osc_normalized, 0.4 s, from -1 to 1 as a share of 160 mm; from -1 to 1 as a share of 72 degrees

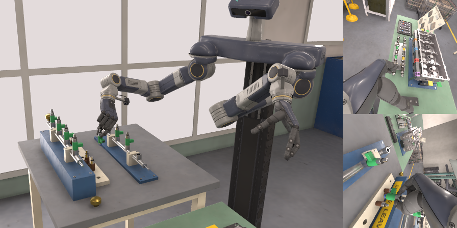R 519 -407 138, 54 -17 -83, 31 95 1, 4, tips 15 34 124, 16 60 125, 7 45 62, -10 42 56, -22 42 51. L 475 267 273, 66 -31 -68, -6 -93 36, 96, tips 15 12 123, 21 -106 124, 4 -106 125, -13 -107 122, -28 -104 102. Base. Camera 1414 557 647, -78 -54 -31, -58 81 4

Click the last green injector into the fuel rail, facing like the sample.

[-0.116, 0.360, 0.034, 0.000, -0.004, 0.390, 1.00, 0.000, 0.000, 0.000, 0.000, 0.000, 0.000, 0.000, 0.000, 0.000, 0.000, 0.000, 0.000, 0.000, 0.000, 0.000, 0.000, 0.000, 0.000, 0.000, 0.000, 0.000, -1.00, 0.000, 0.000, 0.000, 0.000, 0.000, 0.000, 0.000, 0.000, 0.000, 0.000, 0.000, 0.000, 0.000, 0.000, 0.000, 0.000, 0.000, 0.000]
